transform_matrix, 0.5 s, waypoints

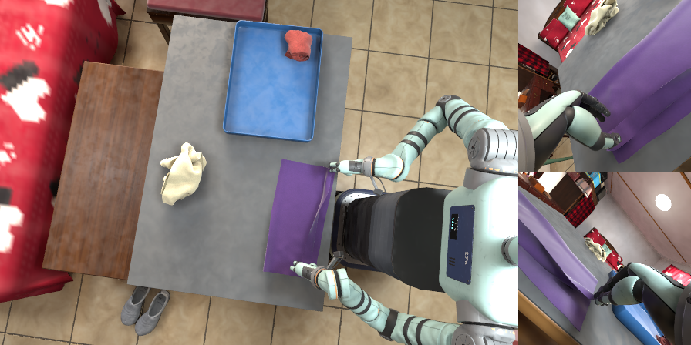R 382 -188 852, 45 0 -90, 90 0 45, 0, tips 11 36 105, 17 39 104, 3 39 106. L 435 143 852, -18 0 -98, -98 0 18, 32, tips 13 -17 104, 18 -62 106, 3 -62 105. Base. Camera 607 -7 2034, 2 -12 -99, -99 -13 0
right matrix: 0.004 0.895 0.446 0.382 1.000 -0.002 -0.004 -0.188 -0.003 0.446 -0.895 0.852; gripper: 0.000; thumb: 0.011 0.036 0.105; index: 0.017 0.039 0.104; middle: 0.003 0.039 0.106
left matrix: -0.002 -0.984 -0.177 0.435 -1.000 0.002 0.000 0.143 0.001 0.177 -0.984 0.852; gripper: 0.032; thumb: 0.013 -0.017 0.104; index: 0.018 -0.062 0.106; middle: 0.003 -0.062 0.105
base: 0.000 0.000 0.000

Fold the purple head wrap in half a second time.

right matrix: 0.004 0.820 0.573 0.379 1.000 -0.002 -0.004 -0.191 -0.002 0.573 -0.820 0.854; thumb: 0.014 0.050 0.101; index: 0.017 0.032 0.101; middle: 0.004 0.035 0.103
left matrix: -0.002 -0.984 -0.176 0.435 -1.000 0.002 0.000 0.143 0.001 0.176 -0.984 0.851; gripper: 0.031; thumb: 0.013 -0.017 0.105
